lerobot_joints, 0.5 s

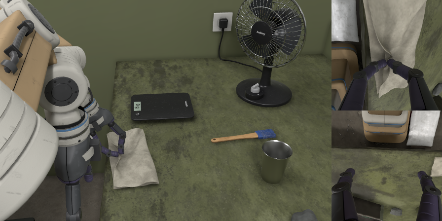R joints 128 -12 -87 92 -84 32 107, 283 21 235, 0 0 -100, 0 100 0, 126, tips 0 -74 146, 0 74 147. L joints 62 94 -83 136 -45 -29 -52, 304 414 27, 42 -6 -91, 90 15 41, 0, tips 0 9 147, 0 -7 147. Torso joints 353. Camera 393 -383 678, 6 84 -54, 100 -7 -1
{"right_j1.pos": 127.8, "right_j2.pos": -12.1, "right_j3.pos": -86.8, "right_j4.pos": 92.2, "right_j5.pos": -84.0, "right_j6.pos": 32.2, "right_j7.pos": 107.1, "right_grip.pos": 100, "right_thumb_x.pos": 0.0, "right_thumb_y.pos": -74.4, "right_thumb_z.pos": 146.1, "right_index_x.pos": 0.0, "right_index_y.pos": 73.6, "right_index_z.pos": 146.7, "left_j1.pos": 61.7, "left_j2.pos": 93.8, "left_j3.pos": -83.5, "left_j4.pos": 136.4, "left_j5.pos": -45.4, "left_j6.pos": -28.7, "left_j7.pos": -52.1, "left_grip.pos": 0, "left_thumb_x.pos": 0.0, "left_thumb_y.pos": 8.7, "left_thumb_z.pos": 146.7, "left_index_x.pos": 0.0, "left_index_y.pos": -7.4, "left_index_z.pos": 147.2, "t1.pos": 352.8}

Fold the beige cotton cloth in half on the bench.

{"right_j1.pos": 127.8, "right_j2.pos": -12.2, "right_j3.pos": -86.8, "right_j4.pos": 92.2, "right_j5.pos": -83.9, "right_j6.pos": 32.3, "right_j7.pos": 107.0, "right_grip.pos": 100, "right_thumb_x.pos": 0.0, "right_thumb_y.pos": -74.4, "right_thumb_z.pos": 146.1, "right_index_x.pos": 0.0, "right_index_y.pos": 73.6, "right_index_z.pos": 146.8, "left_j1.pos": 62.6, "left_j2.pos": 92.2, "left_j3.pos": -81.9, "left_j4.pos": 134.6, "left_j5.pos": -50.2, "left_j6.pos": -26.2, "left_j7.pos": -49.8, "left_grip.pos": 0, "left_thumb_x.pos": 0.0, "left_thumb_y.pos": 9.7, "left_thumb_z.pos": 145.7, "left_index_x.pos": 0.0, "left_index_y.pos": -7.4, "left_index_z.pos": 145.2, "t1.pos": 352.8}
